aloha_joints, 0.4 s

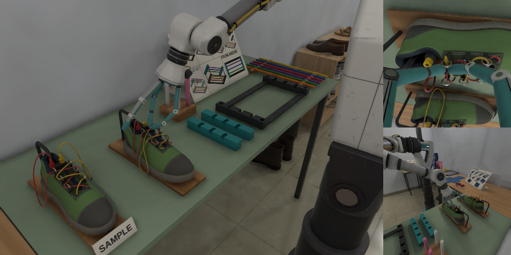R joints 87 44 -115 116 65 -43 -67, 550 -52 933, 20 37 -91, -86 51 2, 70, tips 0 -9 200, 7 4 200, -93 53 196. Torso joints 478. Camera -10 487 1419, 51 -67 -54, -80 -61 1
[1.515, 0.770, -2.010, 2.033, 1.140, -0.757, -1.178, 0.40, 0.000, -0.009, 0.200, 0.007, 0.004, 0.200, -0.093, 0.053, 0.196, 0.478]

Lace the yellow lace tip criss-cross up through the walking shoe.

[1.533, 0.733, -2.018, 2.028, 1.144, -0.808, -1.172, 0.40, 0.000, -0.009, 0.200, 0.007, 0.004, 0.200, -0.092, 0.053, 0.195, 0.479]
